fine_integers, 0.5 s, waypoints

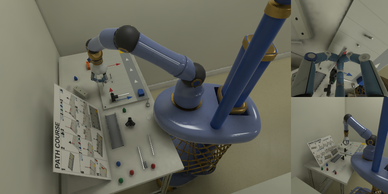R 543 -159 84, 0 0 -100, -94 -35 1, 1, tips 0 -12 132, 5 5 132, -5 5 132. Base. Camera 238 611 868, 4 -64 -77, -100 -5 -1
54271,-15914,8374,25754,-17909,-36,124,0,-1159,13163,530,475,13214,-508,504,13193,0,0,0

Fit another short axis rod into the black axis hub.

49124,-15105,5500,25664,-18050,-29,1168,0,606,11772,-1570,-917,10816,1562,-922,10907,0,-22,0
